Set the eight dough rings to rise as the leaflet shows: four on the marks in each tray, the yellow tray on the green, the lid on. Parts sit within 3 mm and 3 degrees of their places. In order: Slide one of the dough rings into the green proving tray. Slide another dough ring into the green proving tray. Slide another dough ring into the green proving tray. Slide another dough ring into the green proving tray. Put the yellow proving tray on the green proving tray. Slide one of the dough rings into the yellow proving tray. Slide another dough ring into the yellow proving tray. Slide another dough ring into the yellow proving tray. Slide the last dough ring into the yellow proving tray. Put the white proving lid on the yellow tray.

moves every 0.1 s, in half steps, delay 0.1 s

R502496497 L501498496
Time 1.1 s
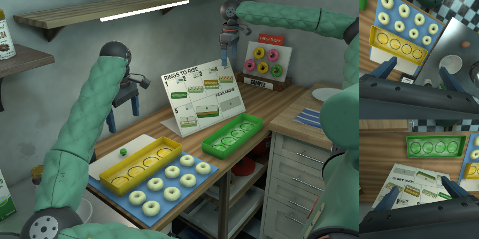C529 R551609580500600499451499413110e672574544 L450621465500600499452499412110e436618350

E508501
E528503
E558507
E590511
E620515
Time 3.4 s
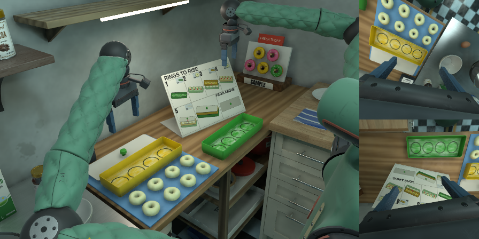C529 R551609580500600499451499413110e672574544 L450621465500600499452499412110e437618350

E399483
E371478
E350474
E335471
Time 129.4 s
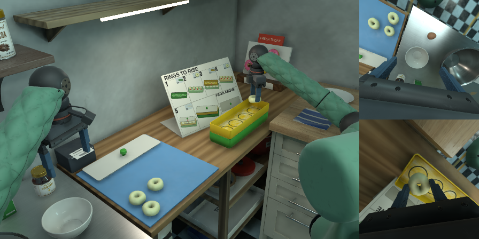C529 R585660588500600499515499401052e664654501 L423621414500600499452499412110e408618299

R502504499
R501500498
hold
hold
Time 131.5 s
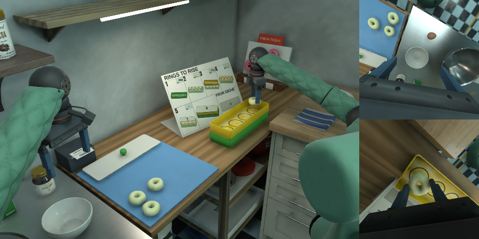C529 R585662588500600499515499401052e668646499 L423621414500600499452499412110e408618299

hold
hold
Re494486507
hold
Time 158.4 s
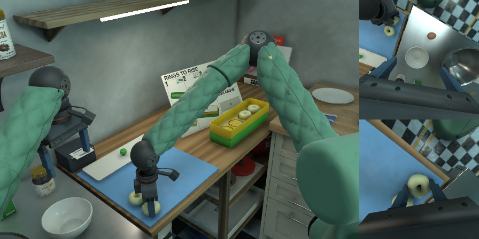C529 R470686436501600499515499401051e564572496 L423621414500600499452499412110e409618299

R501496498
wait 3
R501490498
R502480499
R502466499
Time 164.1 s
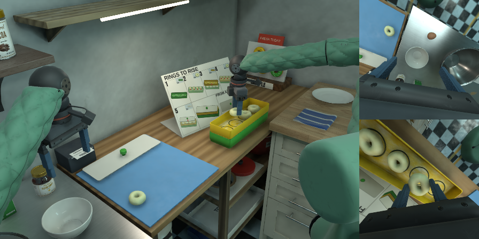C529 R558661558500600499515499401051e660576487 L423621414500600499452499412110e408618299

hold
R501500498
R501504496
R503512497
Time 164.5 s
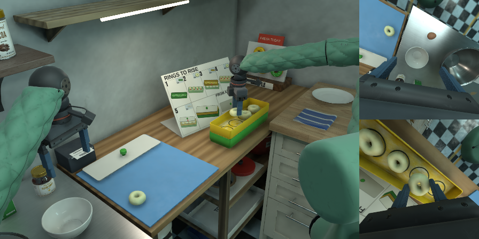C529 R558662558500600499515499401051e660577487 L423621414500600499452499412110e408618299

R502516499
R502522499
R501524498
R501526498
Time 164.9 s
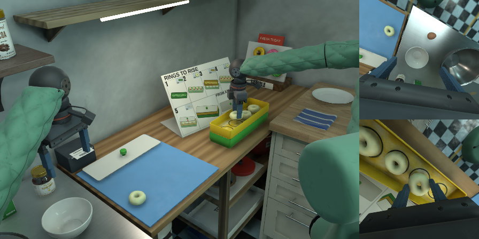C529 R559666559500600499515499401051e660578488 L423621414500600499452499412110e408618299

R501526498
R501524496e484518519
R501520496e485516517
R501514496e487518517
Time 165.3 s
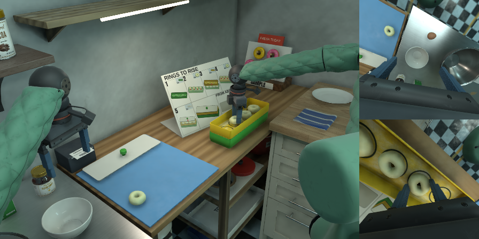C529 R558673559500600499515499401051e659580489 L423621414500600499452499412110e408618299

R501510498e489518516
hold
hold
hold
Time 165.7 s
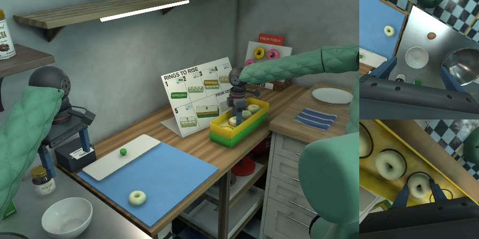C529 R558674559500600499515499401051e659581490 L423621414500600499452499412110e408618299

R501496496
R502498494500500500508
hold
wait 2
R501494496500500500508
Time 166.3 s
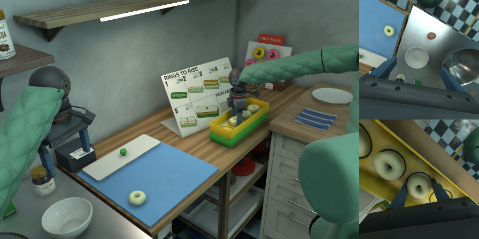C529 R558675558500600499515499401059e659581490 L423621414500600499452499412110e408618299

hold
hold
hold
R501488498
R502478499
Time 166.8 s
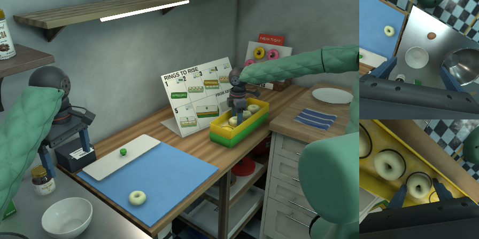C529 R558674558500600499515499401067e659581490 L423621414500600499452499412110e408618299

R502464499
R501454498
R501448498
R501450496500500500504e489492501
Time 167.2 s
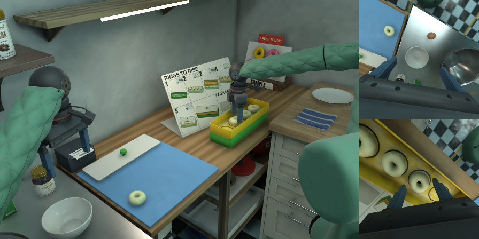C529 R559666559500600499515499401067e660579488 L423621414500600499452499412110e408618299

R501462496e486494505
R499472498e485500508
hold
R501492498
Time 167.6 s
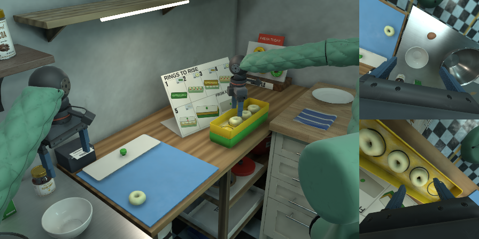C529 R558661559500600499515499401071e659577487 L423621414500600499452499412110e408618299

hold
hold
hold
R501496496
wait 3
R497494495
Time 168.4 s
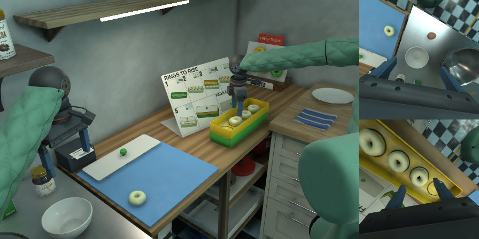C529 R558661559500600499515499401071e660576487 L423621414500600499452499412110e408618299

R493490494502500501500
R488488492
R480484488504502499500e474494511
R473480486e466488511
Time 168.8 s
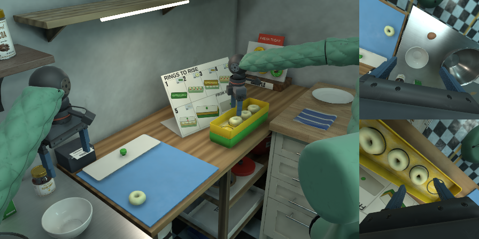C529 R556659558500600500514500401071e658575487 L423621414500600499452499412110e408618299

R466476482504502499500e464484511
R460476481504504499500e461486512
R453474476506504500500e455482512
R447476473506502500500e451482511
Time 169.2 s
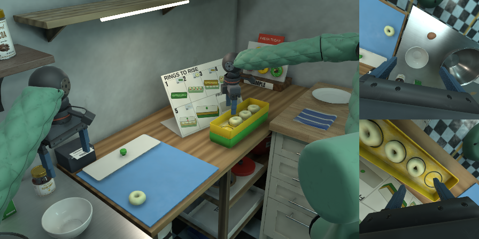C529 R549655555501600503512503401071e652570487 L422621414500600499452499412110e408618299

R439474466506502500500e445478512
R432476462506504500500e439478512
R425476456506504500500e434476513
R418480450506502502500e428476513
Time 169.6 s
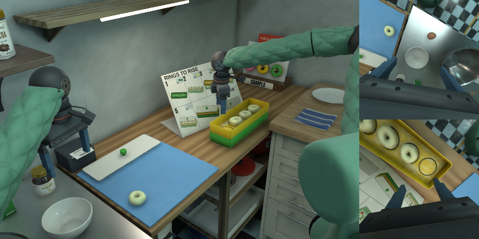C529 R536651548502600508510507401071e643564487 L423621414500600499452499412110e408618299

R414484445506500502500e424476512
R409490438506500502500e418478512
R409494431e413484513
R405498424504500501500e409484512
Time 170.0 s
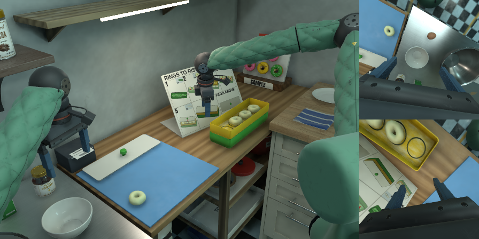C529 R517649537502599512509511401071e629558488 L422621414500600499452499412110e408618299

R407504418e408490512
R403510409e401492512
R404516405e401496512
R407520402499498504500e399500512
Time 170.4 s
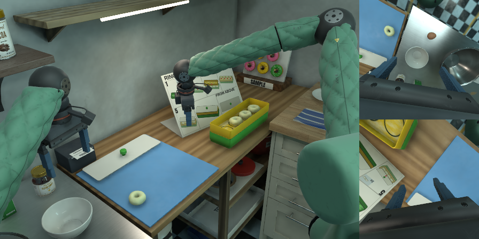C529 R497651520502599513509513401071e612555489 L422621414500600499452499412110e409618299

R412524397497496503500e402504510
R421526395e404510511
R426530392495498503500e404514511
R430532391493498502500e404518509
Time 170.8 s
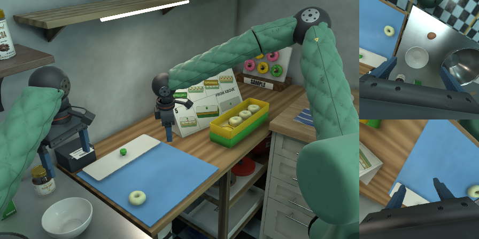C529 R479657499501599512511512401071e595555489 L422621414500600499452499412110e409618299

R438532394493496502500e407520507
R444532393493496502500e411524506
R454530398493498502500e417526506
R460528404492498500500e422528505
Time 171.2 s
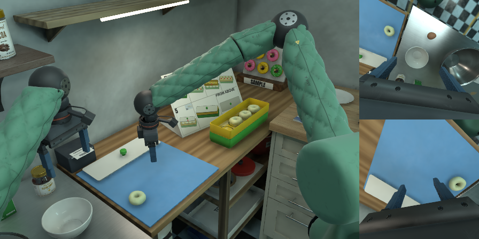C529 R467664478500600508513508401071e579557490 L422621414500600499452499412110e409618299

R466526412492498500500e428528505
R471524417494498500500e432528504
R477520427494498500500e441526502
R483516435494498500500e448526502
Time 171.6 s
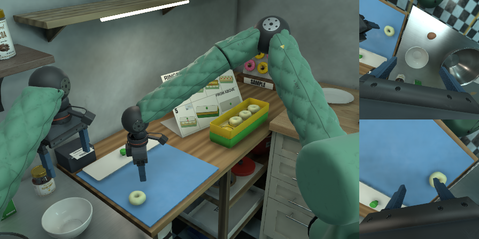C529 R460670460500600503514503401071e568561489 L422621414500600499452499412110e409618299

R487512449e457524505
R490510460496500501500
R492506469
R497504481
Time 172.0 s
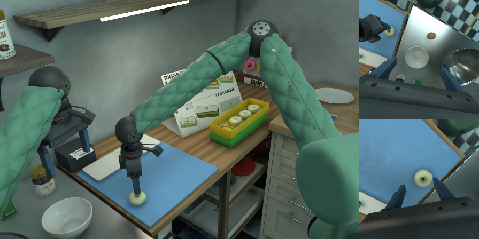C529 R457673451500600500514500401071e563563489 L423621414500600499452499412110e409618299

hold
R501496496
hold
hold
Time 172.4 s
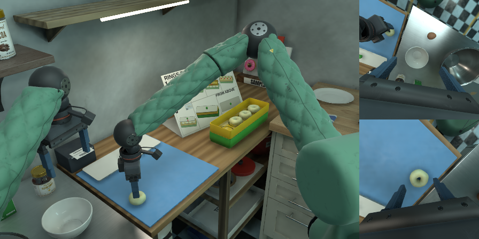C529 R456674449500600499514499401071e562563489 L423621414500600499452499412110e409618299

R501504498500498500500e486526513
R499512496e484540520
R499524498e480550526
R498532499e476544520
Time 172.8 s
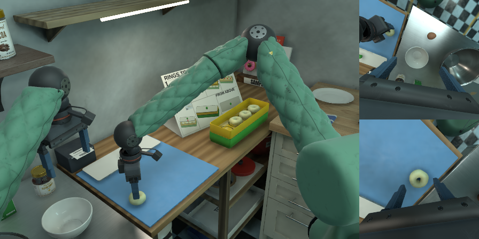C529 R456676449500600499515499401071e562566491 L423621414500600499452499412110e409618299

R501536498
R501534496
R501526496
R503518497
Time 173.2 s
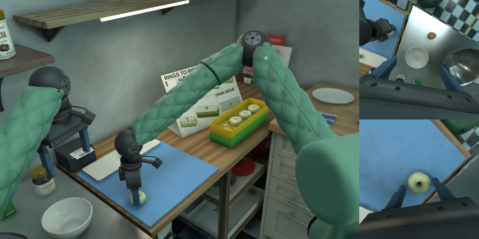C529 R456684449501600499515499401071e559572494 L422621414500600499452499412110e409618299

R502508499
hold
hold
R501496496500500500491
hold
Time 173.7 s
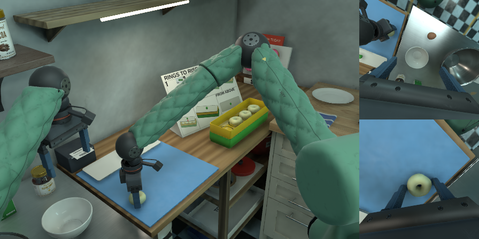C529 R456686449500600499515499401071e559572494 L423621414500600499452499412110e409618299

hold
hold
R501496498500500500494
hold
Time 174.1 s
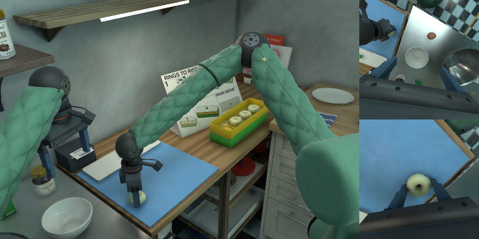C529 R456686449500600499515499401056e559572494 L422621414500600499452499412110e409618299

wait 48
R501498498502500501495
hold
hold
hold
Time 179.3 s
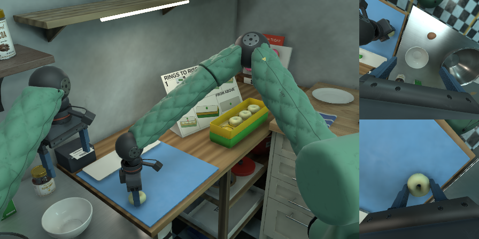C529 R456686449500600500515500401052e559572494 L423621414500600499452499412110e409618299

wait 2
R503488497
R503478497
R501466496
R501460498
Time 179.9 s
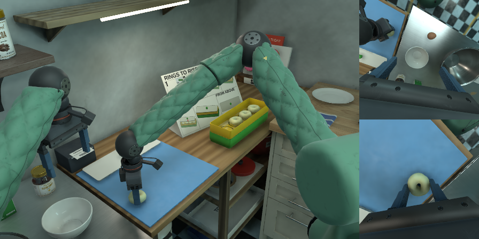C529 R456682449500600500515500401052e560571493 L423621414500600499452499412110e409618299

R501454498
R502454499
R502462499
R501474498
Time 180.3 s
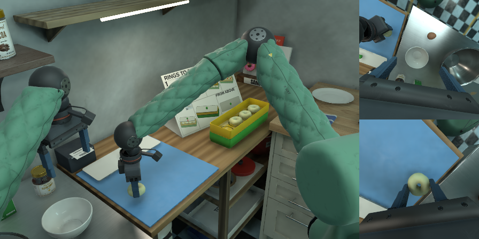C529 R456675449500600500515500401052e563568493 L423621414500600499452499412110e409618299

R501486496
hold
hold
R501496498
hold
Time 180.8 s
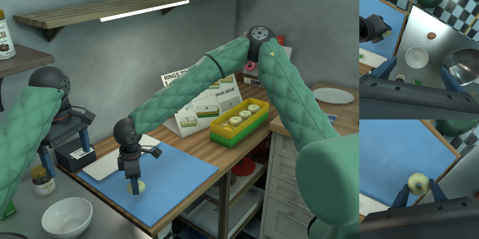C529 R456673449500600500515500401051e564567493 L423621414500600499452499412110e409618299

R502496501
R504494507
R506490516
R511486528502502501500e505502504
R515484537504502501500e510494501
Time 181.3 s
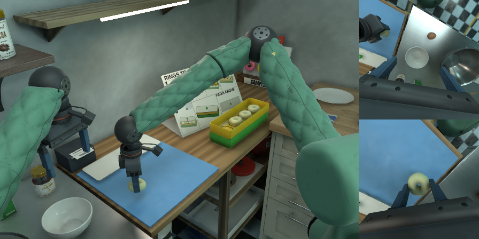C529 R457672452500600500515500401051e565568493 L422621414500600499452499412110e409618299

R520480547506502500500e517490498
R524478556506502500500e523492500
R529476566506502500500e529490500
R534472574506502500500e535488499
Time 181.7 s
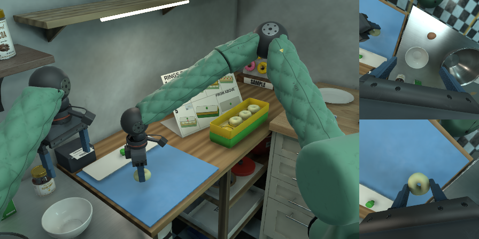C529 R462668465500600504514504401051e575564493 L422621414500600499452499412110e409618299

R541470578506502500500e539488501
R547468584506502500500e546488500
R555466588507502498500e550488499
R558468589507502498500e552492498
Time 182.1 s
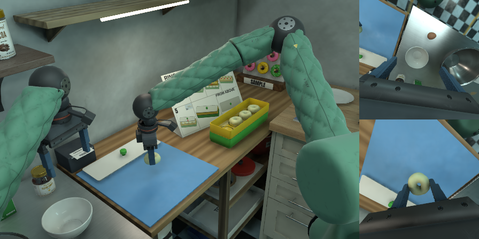C529 R471662482500600507512507401051e588560493 L423621414500600499452499412110e409618299

R564466590506502500500e557492497
R570468590504502499500e559494498
R577468590504502499500e561496496
R580472586503502497500e559500498
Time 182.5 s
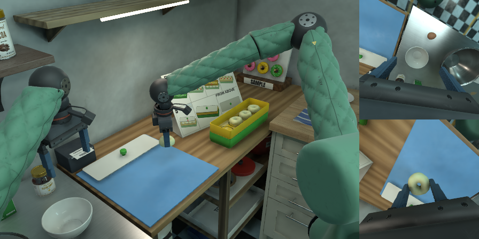C529 R485657501501599510511510401051e605559492 L423621414500600499452499412110e409618299

R583474583e559504498
R586480580501502498500e559508498
R586484572e557510497
R587488568e556514499
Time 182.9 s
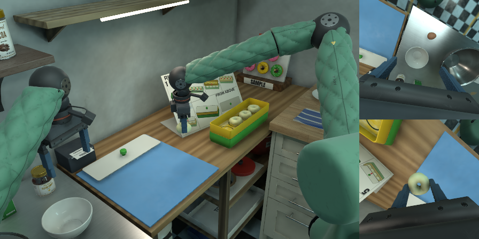C529 R503653518501599510510510401051e622560491 L423621414500600499452499412110e409618299

R585492561498500499500e552516500
R582498556496500499500e548520501
R579500551496500499500e545522502
R575504544496498499500e541524503
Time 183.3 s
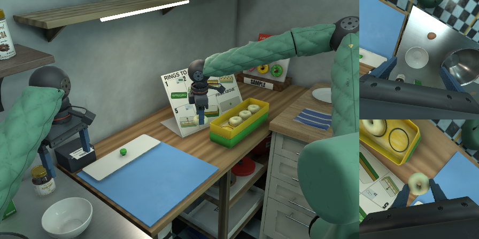C529 R519653531501600508510507401051e636564490 L423621414500600499452499412110e408618299

R571506536496498499500e536524504
R564510530496498499500e532526505
R559510527496498501500e528526506
R552512523496498501500
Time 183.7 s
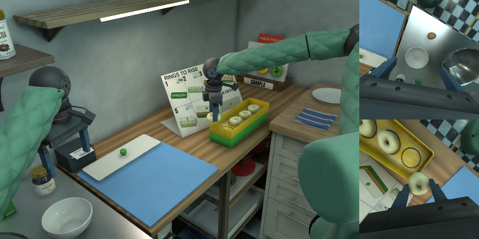C529 R531655537501600505512505401051e644568489 L423621414500600499452499412110e408618299

R547512519496498501500
R540512513496496499500
R534510512496496499500
R527508507
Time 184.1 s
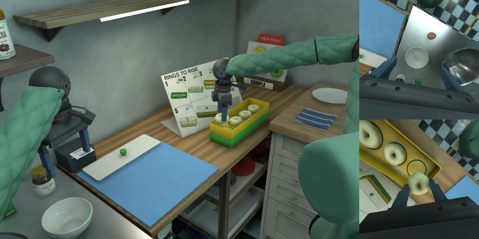C529 R541659542500600501514501401051e653574489 L423621414500600499452499412110e408618299

R521506506498500499500
R516504502498500501500
hold
R505498497500498500500
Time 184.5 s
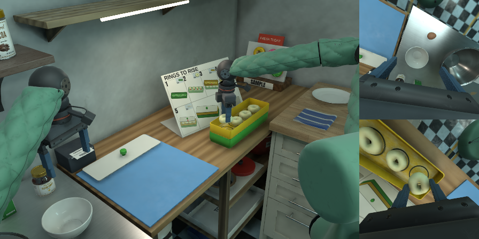C529 R544661543500600499514499401051e655576489 L422621414500600499452499412110e408618299

hold
hold
hold
R501500496
R501504496
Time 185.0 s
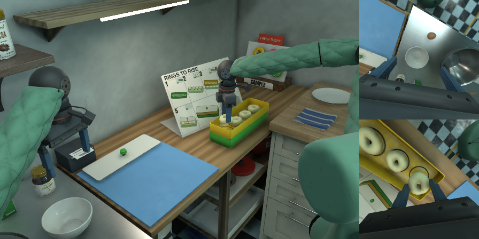C529 R545661543500600499515499401051e656576489 L422621414500600499452499412110e408618299

R501512498
R502516499
R502522499e483514516
R501524498e483514516
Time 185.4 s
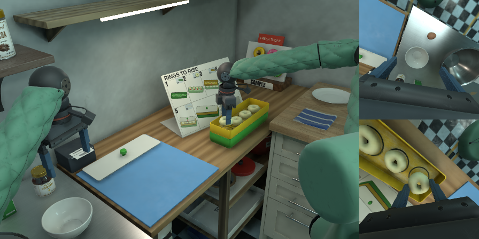C529 R545665543500600499515499401051e655577490 L423621414500600499452499412110e408618299

R501526496e483518518
R501526496e486520519
R503524497e487518517
R503522497
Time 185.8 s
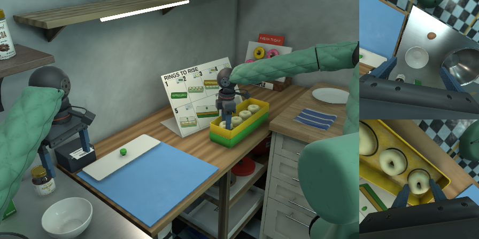C529 R544671543500600499515499401051e654579491 L423621414500600499452499412110e408618299

R501514496
R501508496
hold
hold
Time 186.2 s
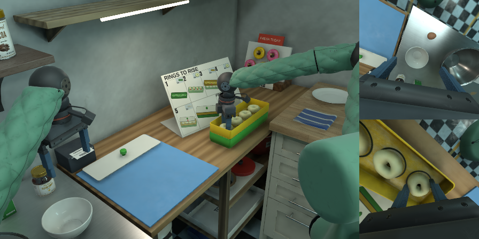C529 R545674543500600499515499401052e654580492 L423621414500600499452499412110e408618299

hold
R501498496500500500508
hold
hold
